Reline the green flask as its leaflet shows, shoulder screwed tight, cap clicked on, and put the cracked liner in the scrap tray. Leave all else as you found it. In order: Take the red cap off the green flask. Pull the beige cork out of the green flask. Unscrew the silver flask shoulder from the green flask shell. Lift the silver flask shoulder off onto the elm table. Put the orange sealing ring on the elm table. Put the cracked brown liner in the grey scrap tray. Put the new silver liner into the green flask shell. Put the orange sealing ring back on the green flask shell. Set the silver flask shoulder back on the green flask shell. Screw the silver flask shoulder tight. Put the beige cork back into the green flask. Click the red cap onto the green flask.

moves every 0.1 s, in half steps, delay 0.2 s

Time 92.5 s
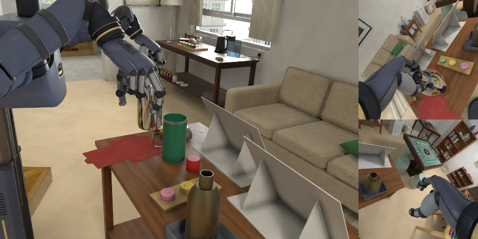C522 R477557408499600500590500456065t515507624i524586626m506586626r490540566l478539560e400548375 L474572556500600500400500501033t516478624i523429625m505430625r490458556l478458551e427543631

R500498500 L566478580
L567494584
L563514580
L555526571
L539528547
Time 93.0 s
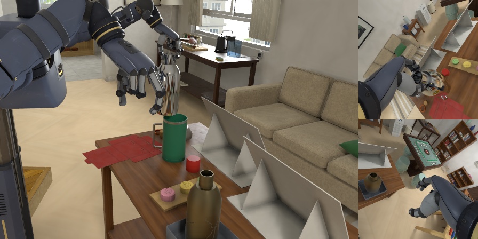C522 R477557408499600500590500456065t515507624i524586626m506586626r490540566l478539560e401549375 L491565577500600500400500501033t516478624i523429625m505430625r490457556l478458551e419543637

L520524523
L505514507t501472492
hold
hold
L498496499
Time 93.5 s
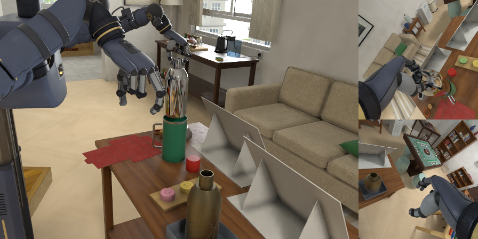C522 R478557408499600500590500456065t515507624i524586626m506586626r490540566l478539560e401549375 L499572586500600500400500501033t515478624i523429625m505430625r490457556l478458551e417547638

hold
hold
hold
hold
L498496499
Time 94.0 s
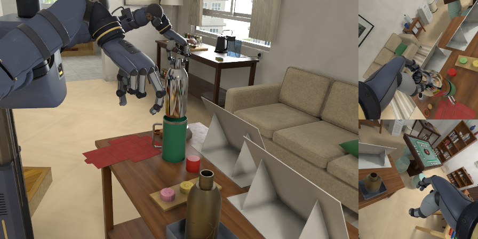C522 R478557408499600500590500456065t515507624i524586626m506586626r490540566l478539560e401549375 L499572586500600500400500501033t515479624i523429625m505430625r490457556l478458551e417547638

hold
hold
L500510500
L502524501
L500532500500502500500e493506505
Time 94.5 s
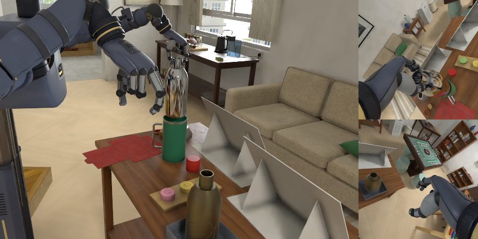C522 R477557408499600500590500456065t515507624i524586626m506586626r490540566l478539560e401549375 L499572586500600500400500501033t515479624i523429625m505430625r490457556l478458551e417547638

L498534499500508500500
L497526500500520500500
L499516502500530500500
L499510502500536500500
L497510500500536500500
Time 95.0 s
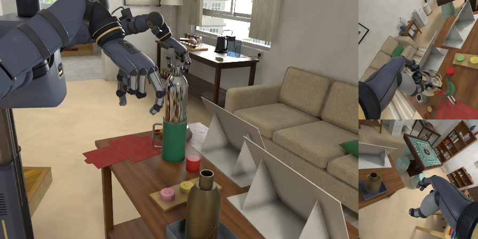C522 R478557408499600500590500456065t515507624i524586626m506586626r490540566l478539560e401548375 L499580586500600500400500509033t515479624i523429625m505431625r490457556l478458551e415550639

L499508502498532499500
L500506500498526499500
L498502499500514500500
hold
hold
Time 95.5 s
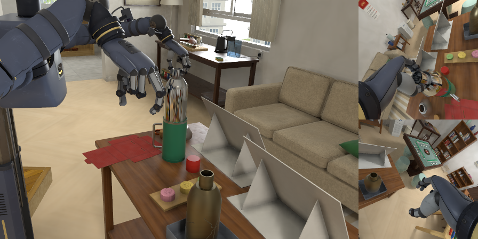C522 R477557408499600500590500456065t515507624i524586626m506586626r490540566l478539560e401549375 L499583586500600500408500539033t515479624i523429625m505431625r490457556l478458551e412552641

hold
L500514500
L500536500
L500562500
L500582503
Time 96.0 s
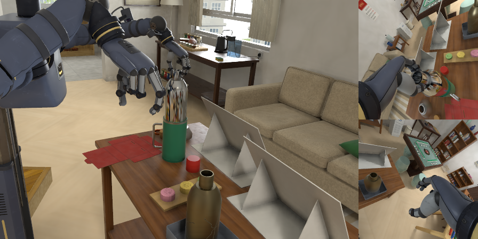C522 R477557408499600500590500456065t515507624i524586626m506586626r490540566l478539560e401548375 L499586586500600500408500540033t515479624i523429625m505431625r490457556l478458551e412553641

L500592503e487530502
L499590502e493526499
L497584500
L499578502
L499560502
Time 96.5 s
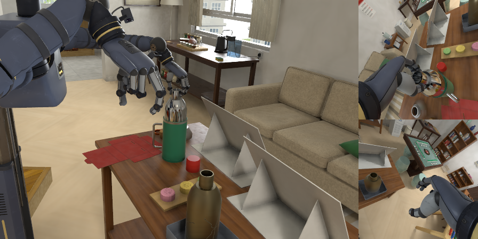C522 R477557408499600500590500456065t515507624i524586626m506586626r490540566l478539560e400548375 L499609586500600500408500540033t515479624i523429625m505431625r490457556l478458551e410561641

L498542499
L500526500
L500516500
L498506499
L497504500
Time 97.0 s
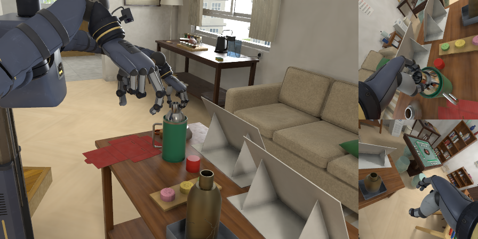C522 R477557408499600500590500456065t515507624i524586626m506586626r490540566l478539560e400548375 L499623586500600500408500540033t515479624i523430625m505431625r490457556l478458551e410567640

hold
hold
L502498501
hold
hold
hold
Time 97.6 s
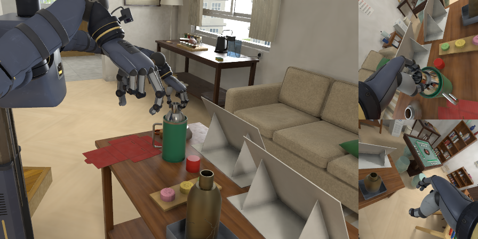C522 R477557408499600500590500456065t515507624i524586626m506586626r490540566l478539560e400548375 L499623586500600500408500540033t515479624i523430625m505431625r490457556l478458551e410567640

L500498500
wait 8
L497502497t501484497i499508499m500508498
L497502495t500499500i500501500m500501500
L498486496t500501500i500499500m500499500
L498466499t500502500i500497500m500497500
L499440504500496500500t500503500i500496500m500496500
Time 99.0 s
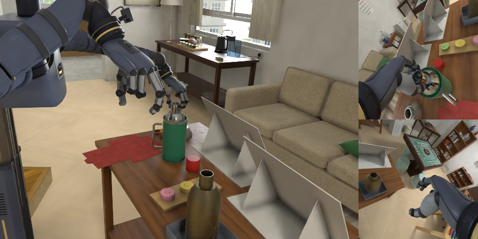C522 R477557408499600500590500456065t515507624i524586626m506586626r490540566l478539560e400548375 L499623586500600500408500540035t514480625i523429625m505430625r490457556l478458551e410567640

L495432512500492500500t500506500i500493500m500493500r500501502l500501501
L486452535500484500500t501512500i500487500m500486500r500502504l501502503
L479484561500476500500t501502500i500497500m501496500r500503505l501502506
L476516580500472500500t501506500i500493500m501492500r500501506
L474538588500470500500t500503500i500497500m501497500
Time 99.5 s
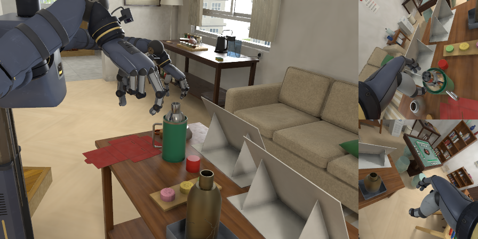C522 R477557408499600500590500456065t515507624i524586626m506586626r490540566l478539560e400548375 L497610591500600500405500531057t515489625i523418625m505418626r490459559l479460553e407563642

L472552587499468502500t500507500i500493500m500493500r500500504l500500502
L472560584500466500500t500503500i500497500m500497500r500500502l500500502e454496513
L475566581500466500500t500505500i500495500m500495500r500500502e464502508
L479568580500466500500t500504500i500496500m500496500r500500501e469510505
L477572575502466501500
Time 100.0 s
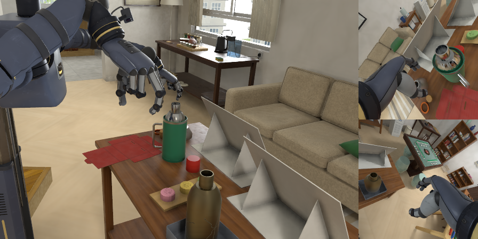C522 R477557408499600500590500456065t515507624i524586626m506586626r490540566l478539560e400548375 L489622614500600500400500501068t515495625i523412626m506412626r490459565l479461559e393562647

L476574571502468501500
L473578569500468500500m500499500
L471580567501466498500
L474580564501466498500
L476582561500468500500
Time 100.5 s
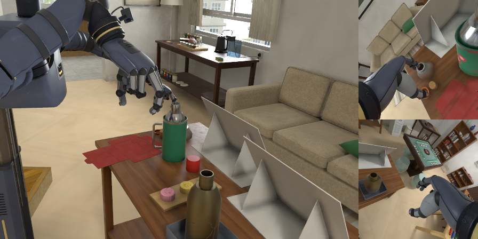C522 R477557408499600500590500456065t515507624i524586626m506586626r490540566l478539560e401549375 L483642634500600500405499470075t515498625i523408626m506408626r490460566l479461559e387566647

L482586558500468500500
L486590554502468501500
L488590542503468500500e524544478
L491584529501472498500
L495564515501480498500
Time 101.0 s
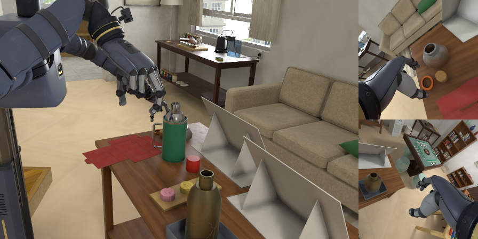C522 R477557408499600500590500456065t515507624i524586626m506586626r490540566l478539560e401549375 L477666650499600500418499443075t515498625i523408626m506408626r490460566l479461559e387575645

L499540504502488501500
L500518500502494501500
hold
L500500500
hold
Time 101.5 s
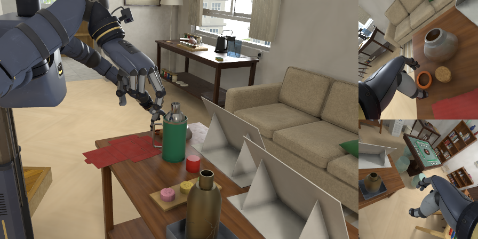C522 R477557408499600500590500456065t515507624i524586626m506586626r490540566l478539560e400548375 L476678653499600500427500432075t515498625i523408626m506408626r490460566l479461559e392584640

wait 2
L502510501
L502522501t500498500i500503500m500504500
L500526500t500490500i500511500m500512500
L498522499t500490500i500511500m500512500
L498514499t500490500i500511500m500512500
